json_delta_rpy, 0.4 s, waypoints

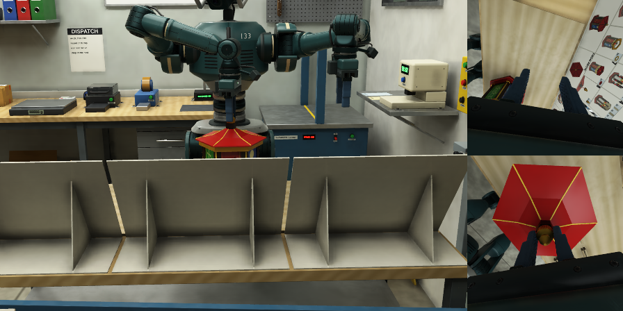R 431 2 272, 0 0 -100, 97 -23 0, 27. L 570 318 341, -1 0 -100, 100 4 -1, 51. Base. Camera 2002 -12 597, -96 1 -28, 2 100 -1

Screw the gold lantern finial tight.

{"right": {"position": {"x": -0.5, "y": 0.4, "z": -1.5}, "rotation": {"roll": -0.4, "pitch": 0.0, "yaw": -50.9}, "grip": 0.21}, "left": {"position": {"x": 0.6, "y": 0.9, "z": -0.7}, "rotation": {"roll": -0.1, "pitch": -0.1, "yaw": 0.4}}, "base": {"forward": -0.1, "left": 0.2, "turn_left": 0.0}}
